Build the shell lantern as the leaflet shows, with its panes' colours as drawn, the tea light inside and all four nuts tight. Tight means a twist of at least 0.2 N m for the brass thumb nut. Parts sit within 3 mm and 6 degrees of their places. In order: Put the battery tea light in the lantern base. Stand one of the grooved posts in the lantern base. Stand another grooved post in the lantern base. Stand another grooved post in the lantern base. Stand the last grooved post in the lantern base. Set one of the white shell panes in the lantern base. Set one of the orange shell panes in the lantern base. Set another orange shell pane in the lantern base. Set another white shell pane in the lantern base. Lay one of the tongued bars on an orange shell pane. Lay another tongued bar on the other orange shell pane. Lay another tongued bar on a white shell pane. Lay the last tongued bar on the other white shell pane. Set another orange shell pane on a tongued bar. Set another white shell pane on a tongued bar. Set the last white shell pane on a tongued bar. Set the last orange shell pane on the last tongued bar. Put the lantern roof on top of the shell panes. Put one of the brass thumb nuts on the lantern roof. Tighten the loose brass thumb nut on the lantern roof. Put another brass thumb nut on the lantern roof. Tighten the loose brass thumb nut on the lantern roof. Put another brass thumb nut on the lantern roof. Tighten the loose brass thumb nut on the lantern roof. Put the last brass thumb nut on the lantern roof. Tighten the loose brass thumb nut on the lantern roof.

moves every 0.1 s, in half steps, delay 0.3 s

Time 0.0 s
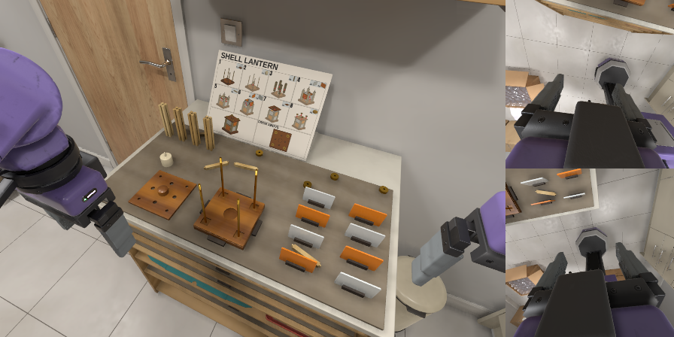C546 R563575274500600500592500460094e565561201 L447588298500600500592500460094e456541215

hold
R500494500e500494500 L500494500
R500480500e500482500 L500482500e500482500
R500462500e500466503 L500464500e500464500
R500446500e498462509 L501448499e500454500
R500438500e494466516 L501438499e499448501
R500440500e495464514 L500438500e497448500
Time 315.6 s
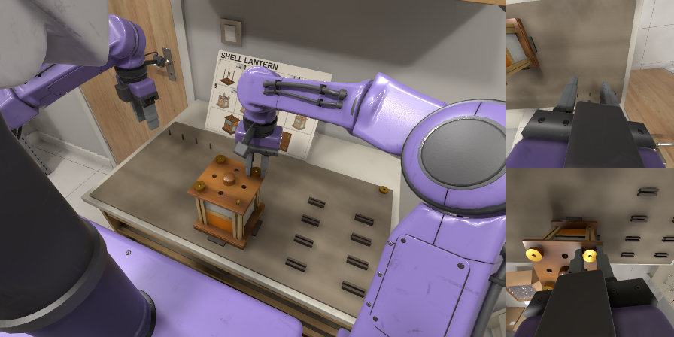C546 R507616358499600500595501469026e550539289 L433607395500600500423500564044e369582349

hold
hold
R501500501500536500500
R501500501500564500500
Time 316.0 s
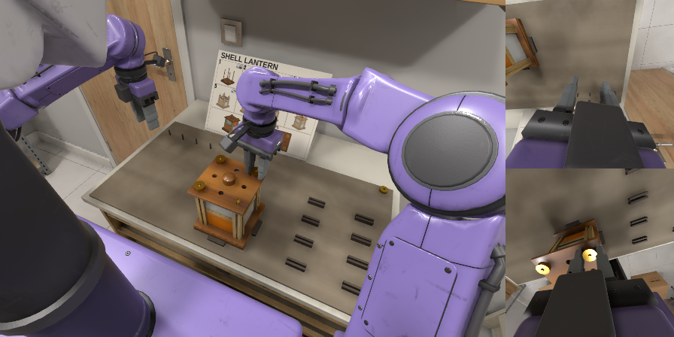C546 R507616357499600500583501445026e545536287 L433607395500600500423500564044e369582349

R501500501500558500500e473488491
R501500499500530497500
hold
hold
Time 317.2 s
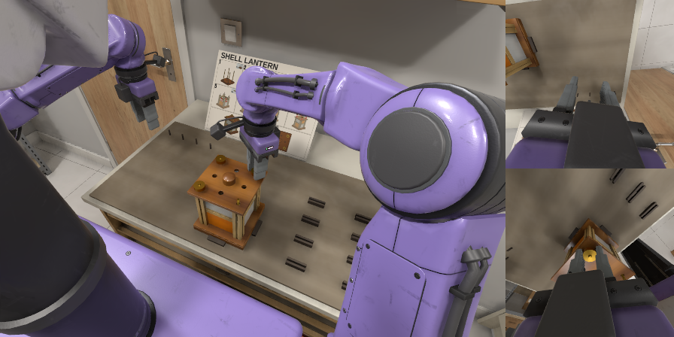C546 R507616358500600500543500410024e537532284 L433607395500600500423500564044e369582349

hold
R500498500500504500520
Re506502500
R501500499
hold
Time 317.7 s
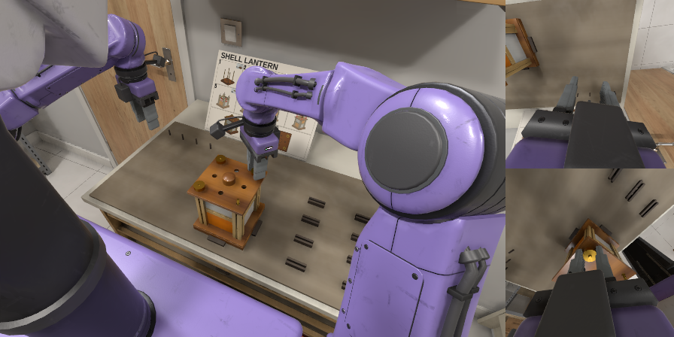C546 R507616357500600500541500409027e537532284 L433607395500600500423500564044e369582349

R500492500
R499474501
R503458503
R513452504500498500500
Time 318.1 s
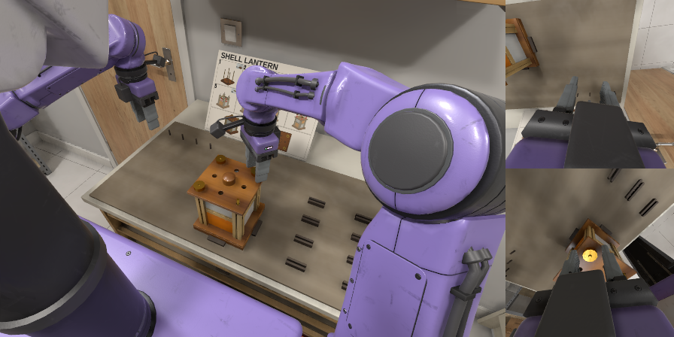C546 R507615357500600500540500408044e537533284 L433607395500600500423500564044e369582349

R534462507500494500500
R559480510500488500500
R581502515501484499500
R598522517503480500500e560516503
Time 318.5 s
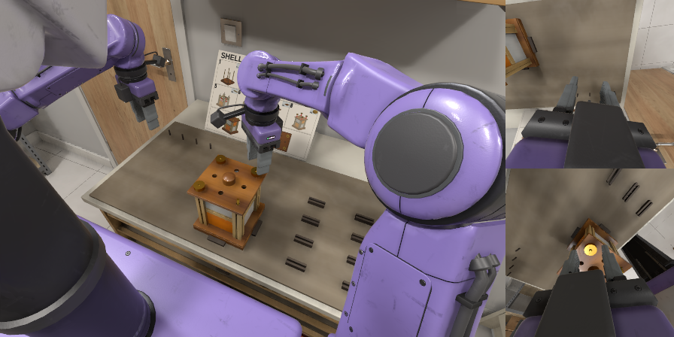C546 R508608358500600500541500409044e538532283 L433607395500600500423500564044e369582349

R607538519503478500500e568522505
R611546517501478499500e568528508
R611548517501478499500e563532508
R611548520503478497500e560536508
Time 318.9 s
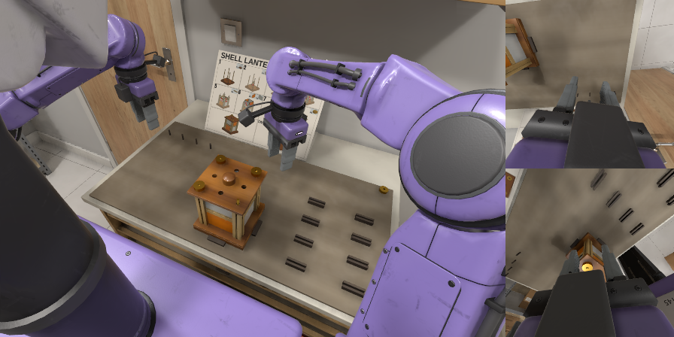C546 R523609361500600501550501413044e545533282 L433607395500600500423500564044e369582349

R610548522503478497500e557538511
R609546523503478497500e554542512
R609546523503478497500
R609546523503478497500
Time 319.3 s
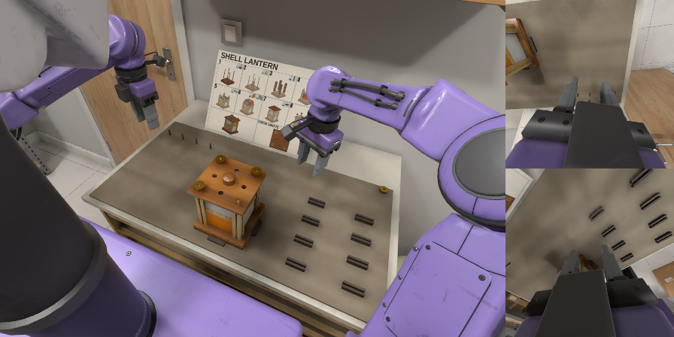C546 R544618364500600502562502422044e557539284 L433607395500600500423500564044e369583349

R609546523503478497500
R610548522503478497500
R611548520503478497500
R611550520503476497500e539562517
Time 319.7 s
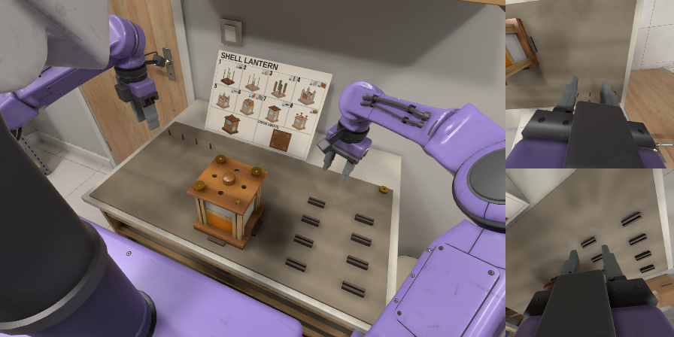C546 R564626369501600504573502431044e567547286 L433607395500600500423500564044e369583349

R613548522503476497500e536570520
R613548522503478497500
R610548522503478497500
R607546522503480497500
